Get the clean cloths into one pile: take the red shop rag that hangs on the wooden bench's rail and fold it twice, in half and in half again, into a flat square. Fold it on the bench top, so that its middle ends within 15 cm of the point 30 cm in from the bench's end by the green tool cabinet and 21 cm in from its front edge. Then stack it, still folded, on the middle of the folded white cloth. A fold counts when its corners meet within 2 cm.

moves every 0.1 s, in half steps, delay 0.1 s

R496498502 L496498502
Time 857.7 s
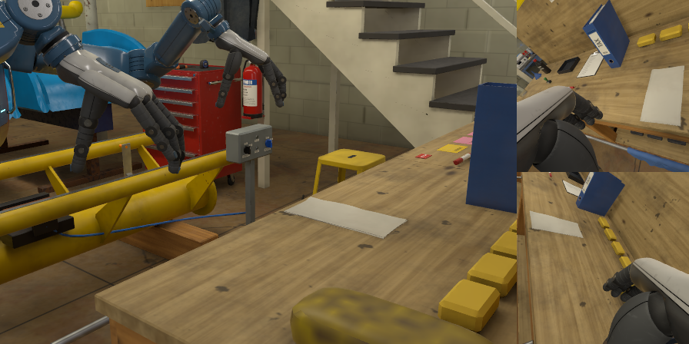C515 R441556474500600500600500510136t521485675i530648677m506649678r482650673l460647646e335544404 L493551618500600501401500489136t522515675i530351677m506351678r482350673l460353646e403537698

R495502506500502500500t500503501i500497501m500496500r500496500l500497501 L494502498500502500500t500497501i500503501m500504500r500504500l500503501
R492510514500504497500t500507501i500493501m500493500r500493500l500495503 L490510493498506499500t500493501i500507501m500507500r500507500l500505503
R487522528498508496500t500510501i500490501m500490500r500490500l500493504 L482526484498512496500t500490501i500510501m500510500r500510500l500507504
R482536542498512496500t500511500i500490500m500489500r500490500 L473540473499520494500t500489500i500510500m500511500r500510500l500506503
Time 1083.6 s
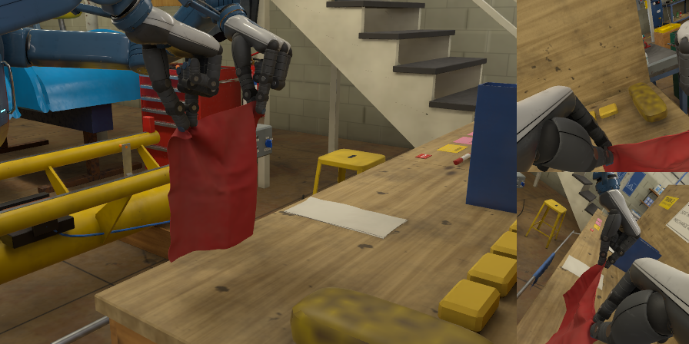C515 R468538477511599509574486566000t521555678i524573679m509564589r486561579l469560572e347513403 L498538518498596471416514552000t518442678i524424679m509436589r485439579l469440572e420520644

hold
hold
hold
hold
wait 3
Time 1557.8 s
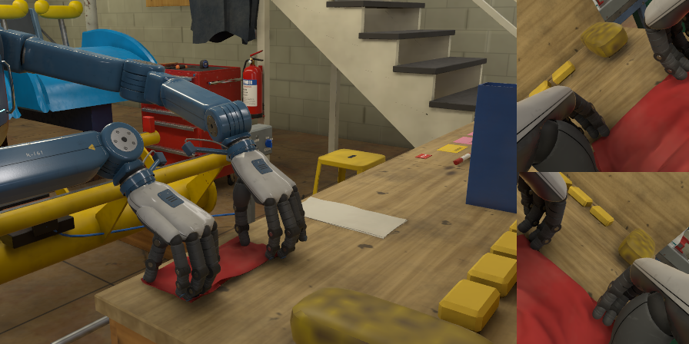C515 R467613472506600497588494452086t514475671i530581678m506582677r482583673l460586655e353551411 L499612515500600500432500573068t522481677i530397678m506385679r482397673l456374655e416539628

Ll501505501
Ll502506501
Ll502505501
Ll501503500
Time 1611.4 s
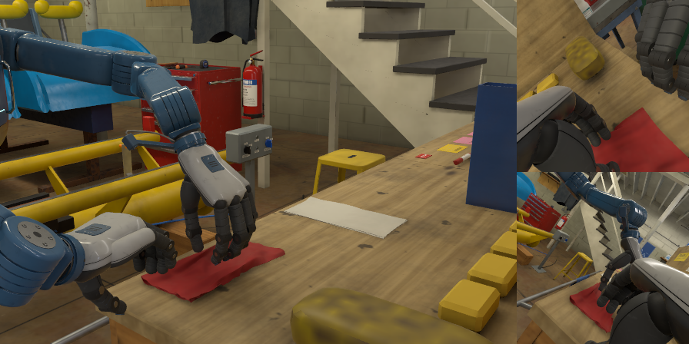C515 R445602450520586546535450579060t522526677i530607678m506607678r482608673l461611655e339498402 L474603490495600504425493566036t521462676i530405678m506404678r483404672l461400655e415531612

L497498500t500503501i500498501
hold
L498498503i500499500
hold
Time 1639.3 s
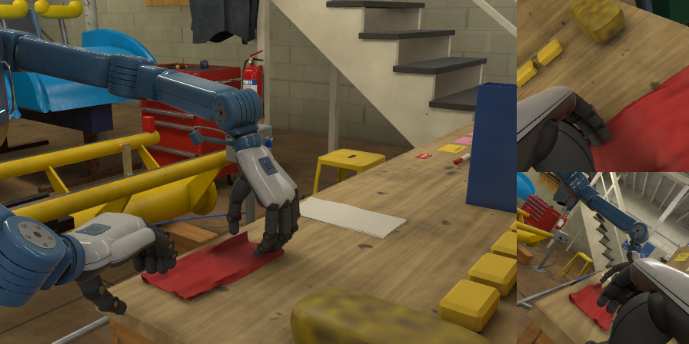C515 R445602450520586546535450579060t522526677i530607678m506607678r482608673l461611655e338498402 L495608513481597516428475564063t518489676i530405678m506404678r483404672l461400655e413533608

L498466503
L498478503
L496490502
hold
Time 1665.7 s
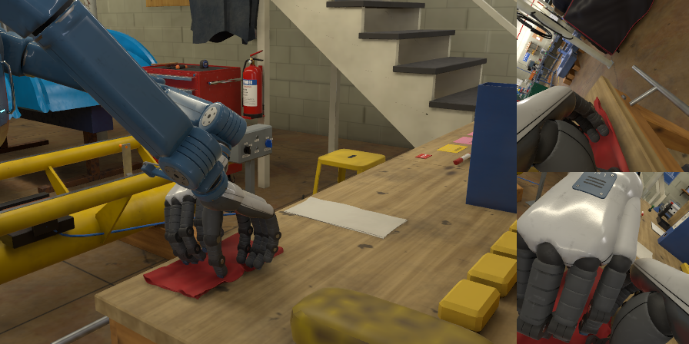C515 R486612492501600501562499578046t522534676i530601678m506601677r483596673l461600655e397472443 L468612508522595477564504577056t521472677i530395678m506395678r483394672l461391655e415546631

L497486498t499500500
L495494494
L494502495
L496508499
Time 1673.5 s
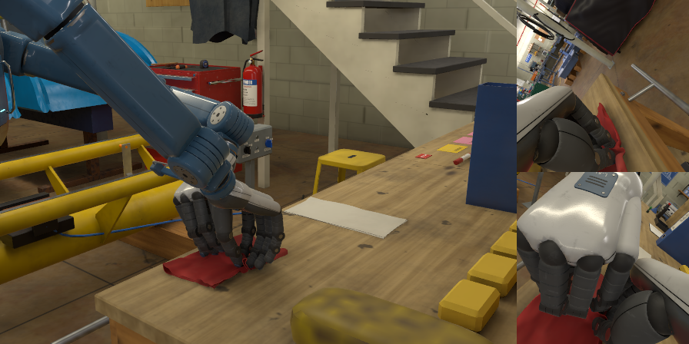C515 R489613497502600502563498578000t524563672i530582677m506577676r483577673l461579655e400473445 L472611512521595476564505577000t522444677i532426679m506431678r483430673l461427655e415546633

Lt502475491i497517494m501506497
Lt501482494i498513495m500504498
R496508502
hold
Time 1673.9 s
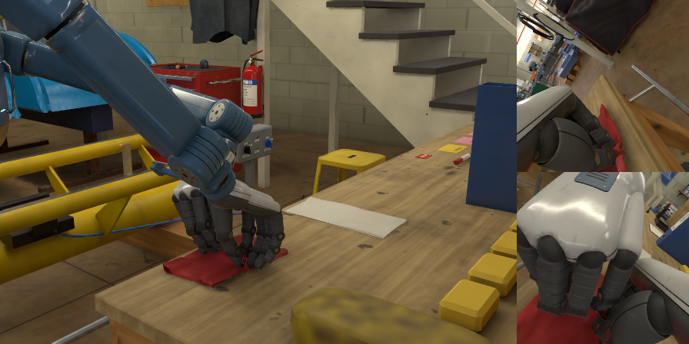C515 R489612497502600502563498578000t524563672i530582677m506577676r483577673l461579655e400473445 L472610512522595477564505577000t522444677i531426679m506431678r483430673l461427655e415546633

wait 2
L499496504
L501496506497500500500t501487496i499507498m501500499r499497500l499497500
L501496506t500498498i499496500m500491500r499490501l498490500
L501498506499500502500t500507499i499489501m500488499r500486500l499484501
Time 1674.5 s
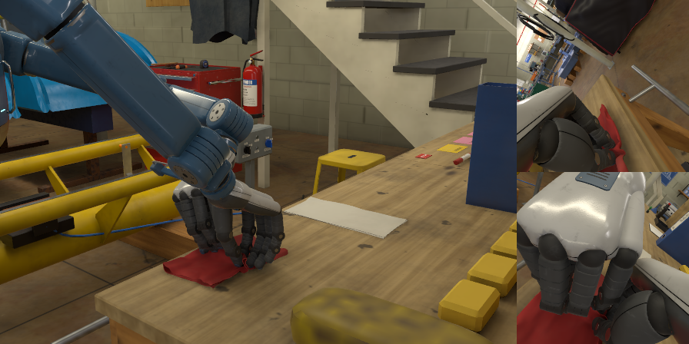C515 R489612497502600502563498578000t524563672i530582677m506577676r483577673l461579655e400473445 L472610512521595476564505577000t521445678i530426679m505430678r482429672l461427655e415546634

L499498504498500503500t500509499i500487500m500486499r500487500l500488500e501496488
L500498503t500509500i500489499m500490500l501493500e503488490
L502498504497502500500e501488491
L501496506t500501500i500499499e500494490
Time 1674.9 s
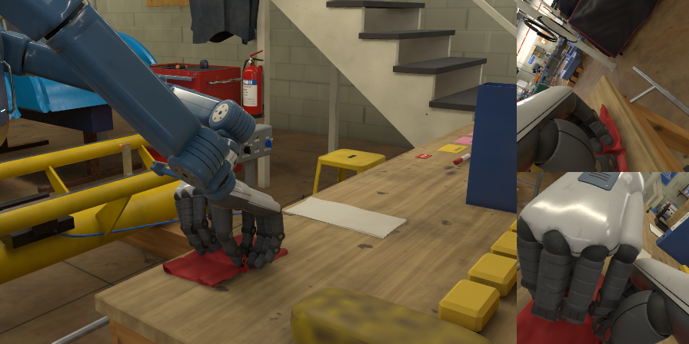C515 R489612497502600502563498578000t524563672i530582677m506577676r483577673l461579655e400473445 L472610513520595474564507577016t521452676i530414679m506415677r482414673l460412655e415545634

Li500501499e499498492
hold
hold
hold
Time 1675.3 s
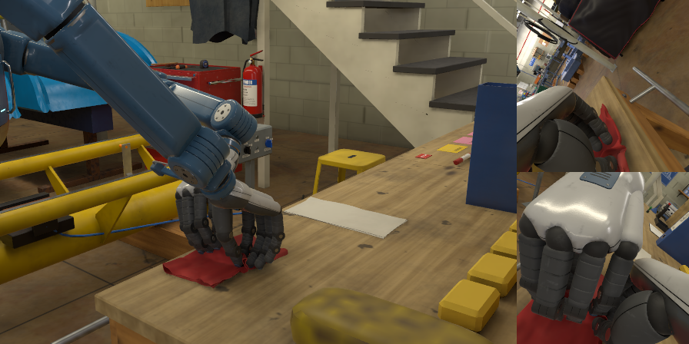C515 R489612497502600502563498578000t524563672i530582677m506577676r483577673l461579655e400473445 L472610513519594473564508576018t521454676i530414678m506414678r482413673l461411655e416543635

hold
hold
hold
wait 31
L502500504
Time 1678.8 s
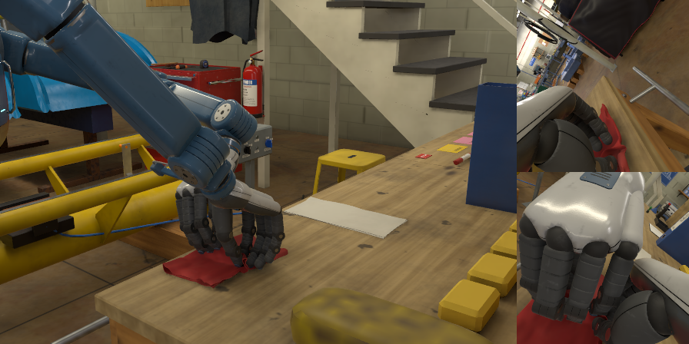C515 R489612497502600502563498578000t524563672i530582677m506577676r483577673l461579655e400473445 L472610513519594473564508576018t521454676i530414678m506414678r482413673l461411655e416543635

L504502505
L502506504
L499508502
L496510502
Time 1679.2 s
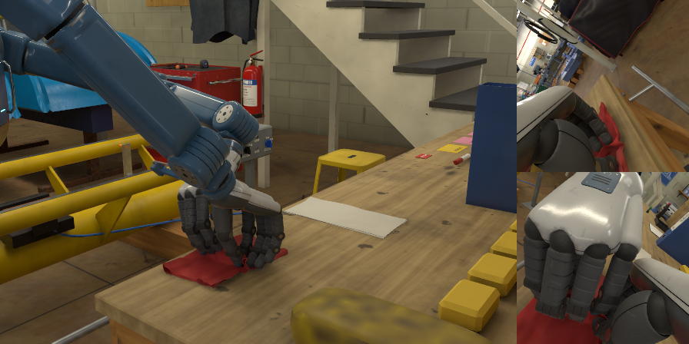C515 R489612497502600502563498578000t524563672i530582677m506577676r483577673l461579655e400473445 L473611514519594473564508576018t521454676i530414678m506414678r482413673l461411655e416544634

L496508502
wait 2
Lt502500501
L497504500499500502500
Lt502499500i500503500m500502500r500503500l500504500
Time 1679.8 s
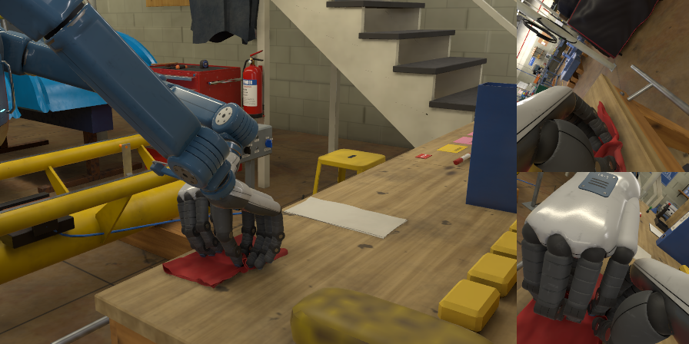C515 R489612497502600502563498578000t524563672i530582677m506577676r483577673l461579655e400473445 L473612514520594474564508576018t520453676i530414678m506414678r482413673l461411655e415545634

Lt501495500i500505500m500504500r500505500l500506500
Lm500504500r500505500
Li500505500m500504500r500505500l500506500
Lt502494500i500505500m500504500r500505500l500506500
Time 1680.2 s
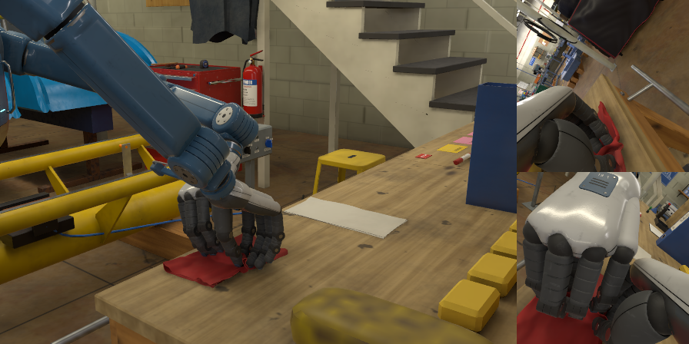C515 R489612497502600502563498578000t524563672i530582677m506577676r483577673l461579655e400473445 L473612514520594473564508576011t520450677i530418678m506417678r482418673l461417655e415545634

Li500505500m500504500r500505500l500506500
Lt501494500i500506500m500505500r500505500l501506500
Lt501494500i500506500m500505500r500506500l501506500
Lt501494499i500507499m500505500r500506500
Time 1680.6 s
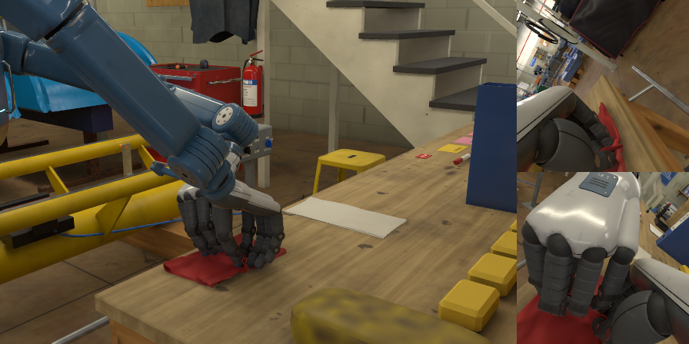C515 R489612497502600502563498578000t524563672i530582677m506577675r483577673l461579655e400473445 L473612513519594473564509576001t521445677i530423679m506423678r482424673l461424655e415545634

Lt501493499i500507498m500505500
Lt501497499i500504499m500505500
Lt501493498i500506498m500502499
Lt502480493i499513495m501505497
Lt504468488i498519493m501507496
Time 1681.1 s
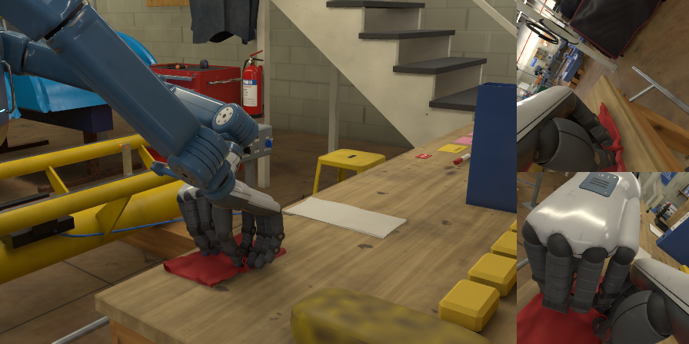C515 R489612497502600502563498578000t524563672i530582677m506577676r483577673l461579655e400473445 L473612513519594473564509576000t521445678i530425679m505427678r482429673l461428655e415545634

Lt504464484i498522491m501509495
Lt505464485
hold
Lt504465485
hold
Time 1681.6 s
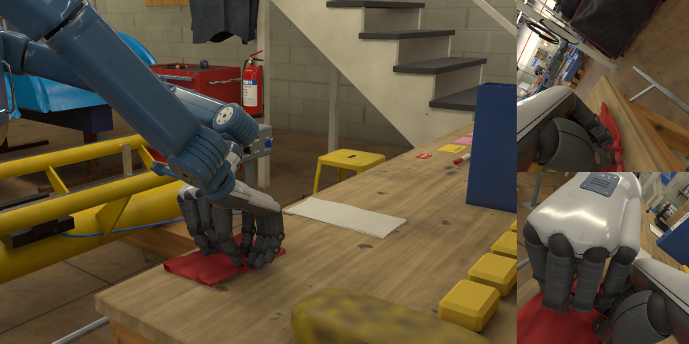C515 R489612497502600502563498578000t524563672i530582677m506577676r483577673l461579655e400473445 L473611513519594472564509576000t521443677i532425679m506427678r482429673l461428655e415545634

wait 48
R496502502i499484495 L498504506i496521491
R496498502t501517493 L498498506t504467486i496520492m500508496
R497488500i499484495m500497499 L498490503
R497478500t501517493m500497499 L494480501t504468487m501507496
R499468502r500499500l500499500 L493470500t503475491i498517494m501505498
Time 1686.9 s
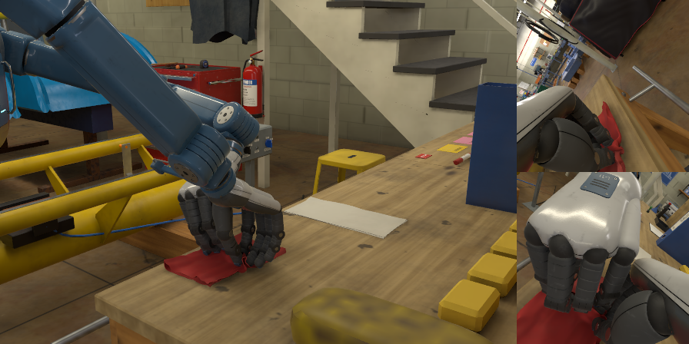C515 R490611497501600502563498578000t524562673i530582678m506576675r483577673l461579655e400472446 L473611513519594473564509576000t520443677i530425679m505428677r482429673l461428655e415545634

R499462502 L494462501t502482494i499513496m501503499
R499454502t501517493 L496456502t502484495i499511496
R499454502 L498454503i499511496e506474492
R499462502 L498462503
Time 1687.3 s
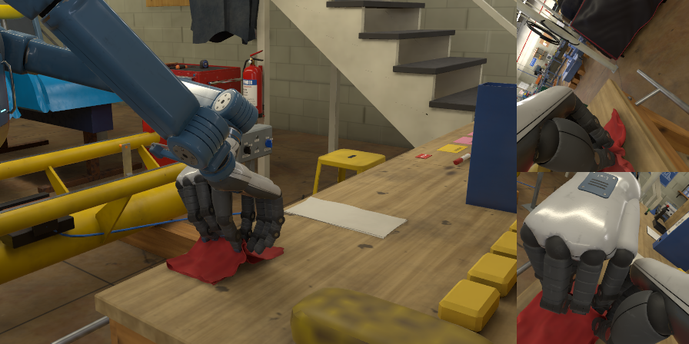C515 R490603497502600501563498578000t524562673i530582678m506576675r483576673l461578655e398466447 L473603513519594473564509576000t520445678i530427679m506428678r482429673l461428655e416541635

R499472502 L499472502
R497486500 L499486502
hold
hold
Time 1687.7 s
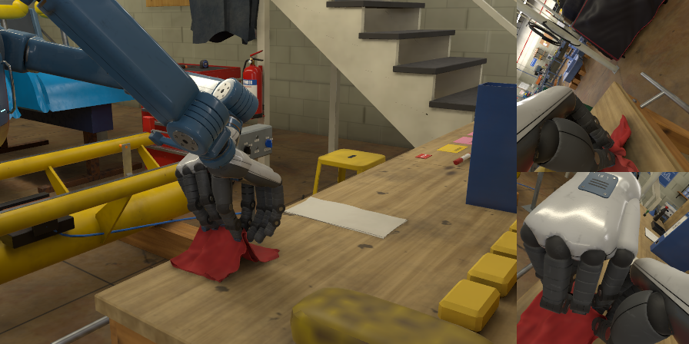C515 R490598497501600501563498578000t524562673i530582678m506576675r483576673l461578655e396462448 L473598513519594473564509576000t520445678i530427679m506428678r482429673l461428655e417537636

hold
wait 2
R499496504
R501498506
R501498506
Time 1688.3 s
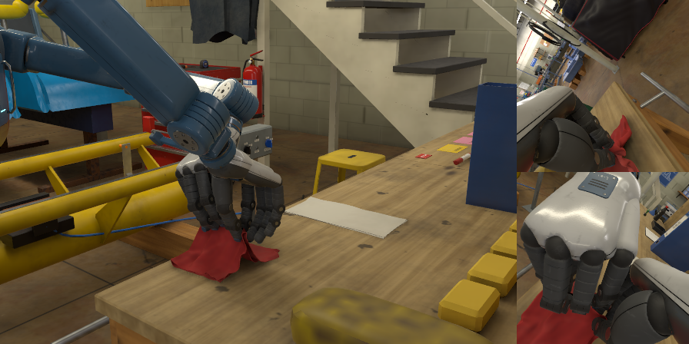C515 R490598497501600501563498578000t524562673i530582678m506576675r483576673l461578655e396462448 L473598513519594473564509576000t520445678i530427679m506428678r482429673l461428655e417537636

R501498506
R501496506
R501496506 L496496502
hold
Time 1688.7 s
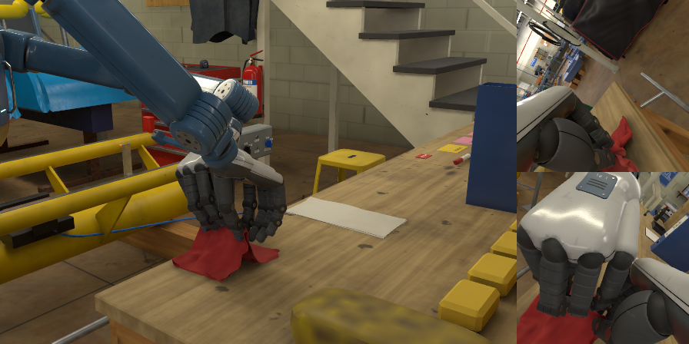C515 R490598498501600501563498578000t524562673i530582678m506576675r483576673l461578655e397462449 L473598513519594473564509576000t520445678i530427679m506428678r482429673l461428655e417537636

hold
hold
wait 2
R498500503 L498502503
R496506502 L498506503
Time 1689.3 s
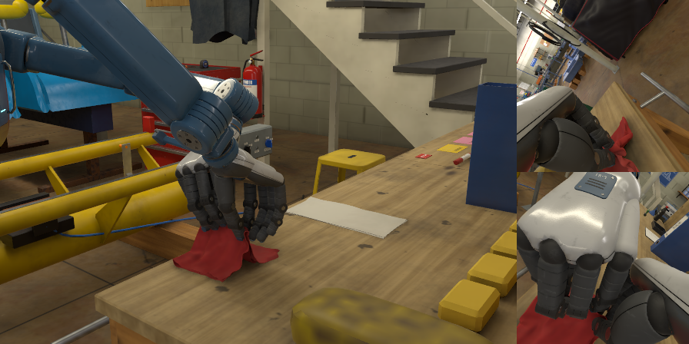C515 R491598498501600501563498578000t524562673i530582678m506576675r483576673l461578655e397462449 L473598513519594473564509576000t520445678i530427679m506428678r482429673l461428655e417537636

R497510500 L496510502
R497512500 L497512500
R497514500 L497514500
R497514500 L498514503
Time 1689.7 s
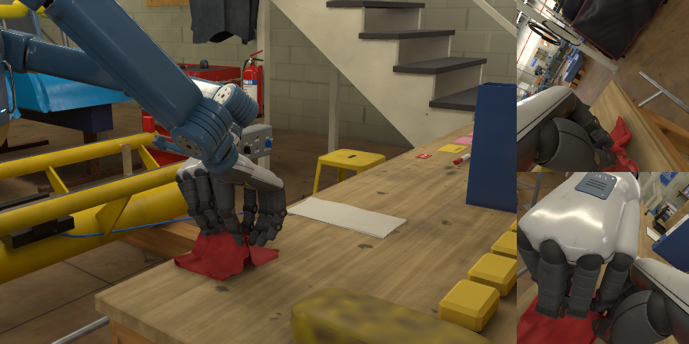C515 R491601498501600501563498578000t524562673i530582678m506576675r483576673l461578655e398463449 L473601513519594473564509576000t520445678i530427679m506428678r482429673l461428655e417539636

R497514500 L498514503
R496514502 L496514502
R497514500 L496514502
R497514500 L496514502
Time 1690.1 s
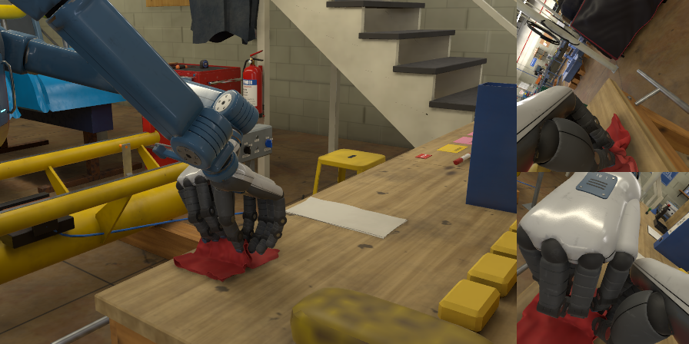C515 R490605498501600501563498578000t524562673i530582678m506576675r483576673l461578655e399466448 L473605513519594473564509576000t520445678i530427679m506428678r482429673l461428655e416541635

R497514500 L497514500
R497514500 L497514500
R497514500 L498514503
R496512502 L498514503e498504486
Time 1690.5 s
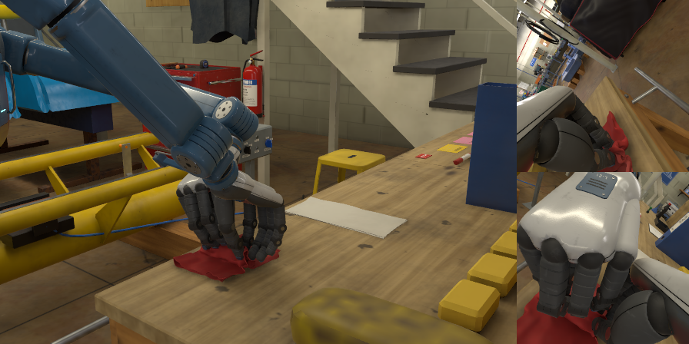C515 R490609498501600501563498578000t524562673i530582678m506576675r483576673l461578655e400469448 L473609513519594473564509576000t520445678i530427679m506428678r482429673l461428655e416543634

R496510502 L496510502
R497506500 L496506502
R497502500 Lt503480493i499510496m500503498
Lt503477493i499512496m500504498
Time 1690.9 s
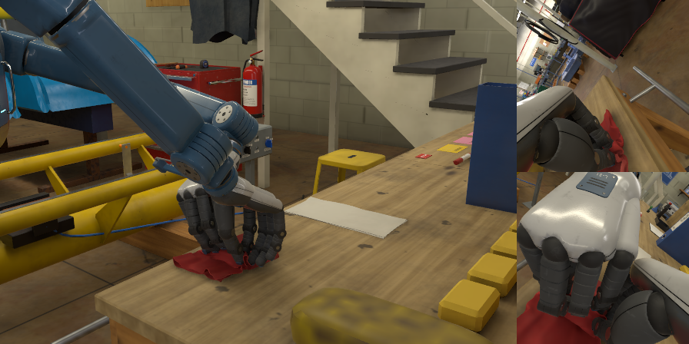C515 R490611498501600501563498578000t524562673i530582678m506576675r483576673l461578655e401472447 L473611513519594473564509576000t520445678i530427679m506428678r482429673l461428655e416544634

Lt503474491i498513495m500505498
Lt504472490i498514495m500505498
Lt504470489i498517494m500507497
Lt505468487i498519492
hold
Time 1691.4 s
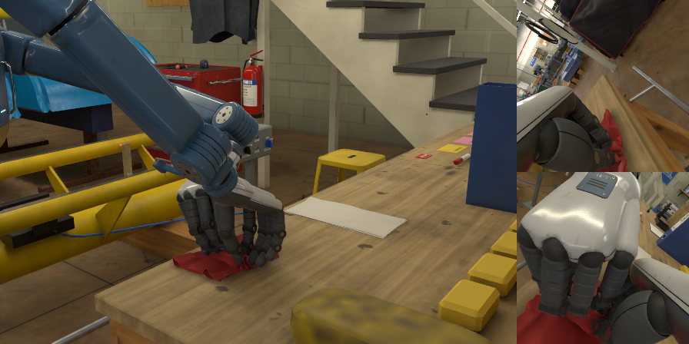C515 R490612498501600501563498578000t524562673i530582678m506576675r483576673l461578655e401472447 L473611513519594473564509576000t520444678i531426679m505428678r482429673l461428655e416544634

hold
Li498520492
hold
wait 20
R499494502 L496494502
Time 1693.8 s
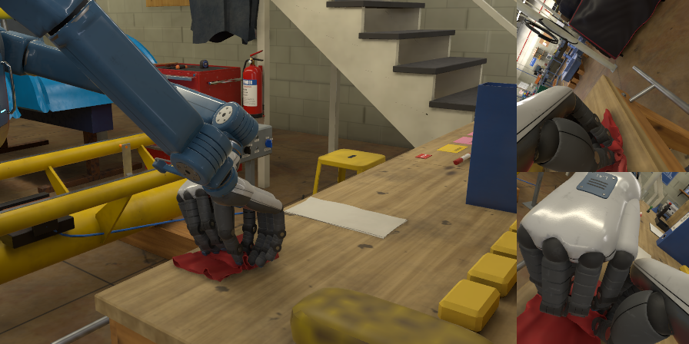C515 R490612498501600501563498578000t524562673i530582678m506576675r483576673l461578655e401472447 L473611513519594473564509576000t521443677i531425679m505428678r482429673l461428655e416544634

R499490502 L496490502
R499488502 L498488503
R497488500 L498488503t503471489i497518493
Lt503479493i497514495m501505498
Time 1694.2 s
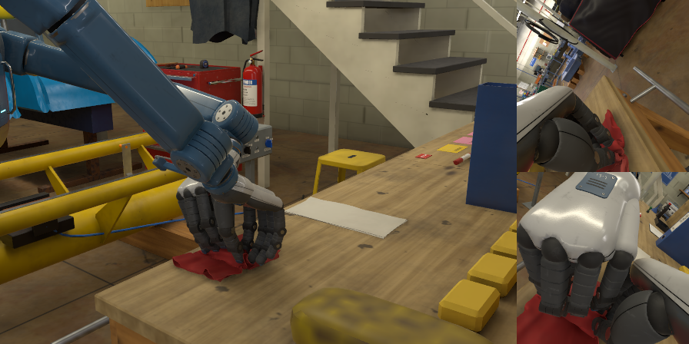C515 R490610498501600501563498578000t524562673i530582678m506576675r483576673l461578655e400471447 L473610513519594473564509576000t521443677i531425679m505428678r482429673l461428655e416544634

Lt502484495i498512496m501504498
R499496502
hold
hold
hold
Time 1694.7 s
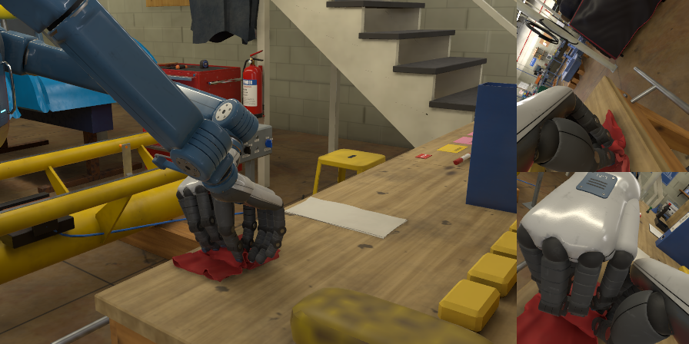C515 R490610498501600501563498578000t524562673i530582678m506576675r483576673l461578655e400470447 L473609513519594473564509576000t520444678i531426679m505428678r482429673l461428655e416543634

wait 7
Rt500515494i498486495 Lt502484495i498510496m500503498l499499500
Rt499504498i499493497m500503501r499505500l500505500 Lt502493497i499503498m500497499r500494500l499493500
Rt498489502i499502499m500510502r500511500l500508500 Lt501505499i499492500m500488500r500486501l499486501
Rt498482503i500507500m500513502r500513500l500508500 Lt501512499i499489499m501487499r501489499l500483500
R498496503t498481504i500508501m500511502l501509500 L497496500t501514499i499483500m500487500r501490499l501489499
